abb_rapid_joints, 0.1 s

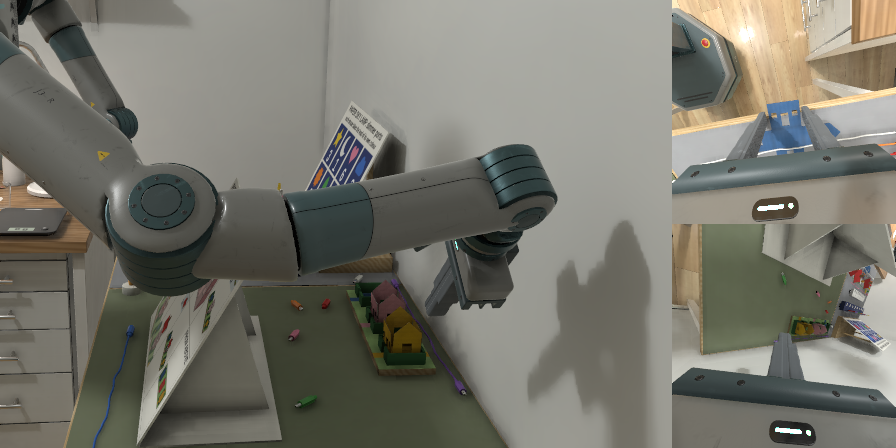R joints 53 38 -33 62 -89 97 -172, 690 -316 1022, -5 65 -76, -5 76 65, 0. L joints 66 96 -126 114 -122 36 -149, 221 589 814, 0 0 -100, 5 100 0, 64. Torso joints 851. Base. Camera 393 -1230 1412, 17 94 -29, 99 -16 5
T_ROB_R: MoveAbsJ [52.7,38.2,-33.0,62.1,-89.3,97.2,-172.1], vmax, fine, tool0;
T_ROB_R: g_MoveTo 0.0;
T_ROB_L: MoveAbsJ [65.9,95.6,-125.6,113.7,-121.7,36.3,-149.3], vmax, fine, tool0;
T_ROB_L: g_MoveTo 64.3;
Set_torso [851.2];
Set_base [0.0,0.0,0.0];

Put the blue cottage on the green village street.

T_ROB_L: MoveAbsJ [65.8,95.3,-125.8,113.5,-122.0,36.0,-148.9], vmax, fine, tool0;
Set_base [0.0,-0.1,0.0];
